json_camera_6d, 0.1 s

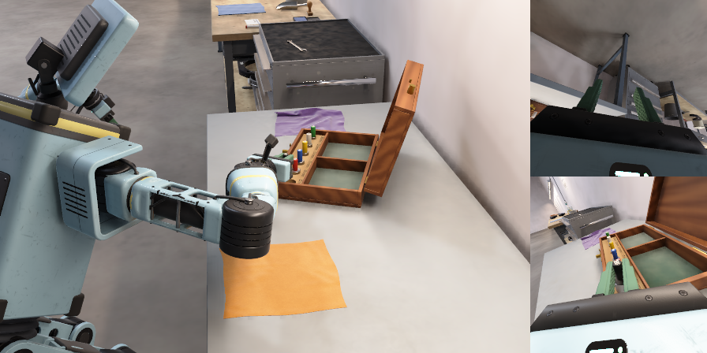R 56 -49 1549, 45 -27 85, 89 18 -42, 14. L -476 -154 1877, 46 63 63, -52 -39 76, 56. Base. Camera 794, -4 -88 -47
{"right": {"position": [0.056, -0.049, 1.549], "rotation": [0.039, -0.946, -0.321, 0.890, 0.178, -0.419], "gripper": 0.014}, "left": {"position": [-0.476, -0.154, 1.877], "rotation": [-0.722, 0.676, -0.147, -0.518, -0.387, 0.763], "gripper": 0.056}, "base": [0.000, 0.000, 0.000]}

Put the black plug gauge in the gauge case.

{"right": {"position": [0.061, -0.043, 1.562], "rotation": [0.038, -0.946, -0.322, 0.890, 0.178, -0.419], "gripper": 0.000}, "left": {"position": [-0.476, -0.154, 1.877], "rotation": [-0.722, 0.676, -0.147, -0.517, -0.387, 0.764], "gripper": 0.056}, "base": [0.000, 0.000, 0.000]}
